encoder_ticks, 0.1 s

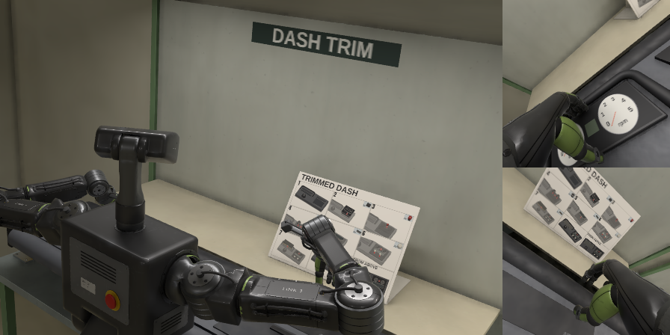R joints 118 74 -107 126 -108 71 -125, 438 -289 109, 0 0 -100, 100 0 0, 46, tips 15 16 124, 24 77 126, 7 77 125, -10 40 66, -21 39 59. L joints 121 105 -117 129 69 -65 28, 363 407 37, 0 0 -100, -100 0 0, 81, tips 15 5 124, 21 -90 125, 4 -93 125, -13 -91 121, -28 -89 109. Torso joints 368. Base. Camera -781 -904 887, 76 56 -33, 61 -79 8
3394,2891,829,3482,822,2857,629,46,15,16,124,24,77,126,7,77,125,-10,40,66,-21,39,59,3427,3244,720,3520,2837,1311,2371,81,15,5,124,21,-90,125,4,-93,125,-13,-91,121,-28,-89,109,368,0,0,2048

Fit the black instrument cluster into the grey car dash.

3394,2892,829,3482,822,2858,629,46,15,16,124,24,77,126,7,78,125,-10,40,65,-21,39,59,3426,3243,721,3515,2839,1312,2367,65,15,-7,124,21,-86,126,4,-88,125,-13,-86,121,-28,-89,110,368,0,0,2048
